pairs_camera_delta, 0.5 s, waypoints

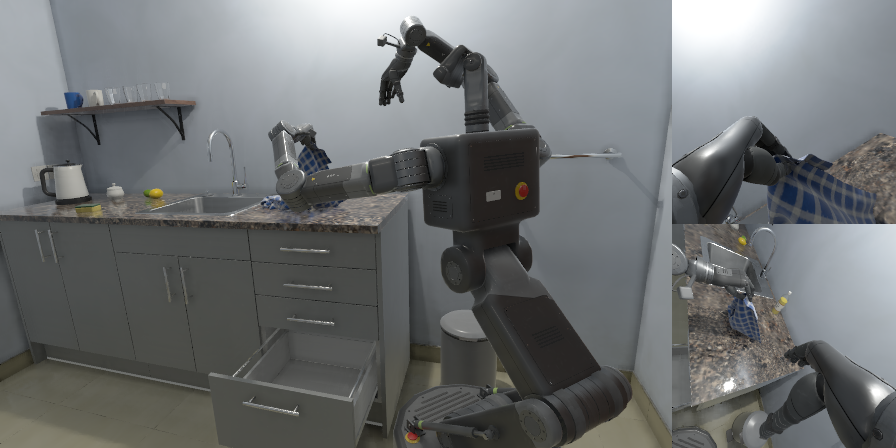R 189 -419 1339, 6 97 24, -43 -19 88, 96, tips 15 -12 123, 21 106 124, 4 106 125, -13 107 122, -28 104 102. L -88 -308 1550, 32 47 82, -21 88 -42, 0, tips 9 -38 124, 17 -51 125, 2 -51 127, -13 -47 121, -28 -49 110. Camera 1250, -6 -97 -24

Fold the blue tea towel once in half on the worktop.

R: position x=+0 y=+0 z=+0 rotation rx=+0.1 ry=+0.0 rz=+0.0 | L: position x=-1 y=-125 z=-64 rotation rx=+5.1 ry=-3.9 rz=-3.1 thumb thumb_x=+8 thumb_y=-25 thumb_z=-10 index index_x=+2 index_y=+15 index_z=-6 middle middle_x=+2 middle_y=+9 middle_z=-5 ring ring_x=+0 ring_y=+0 ring_z=+0 little little_x=+0 little_y=+0 little_z=+0
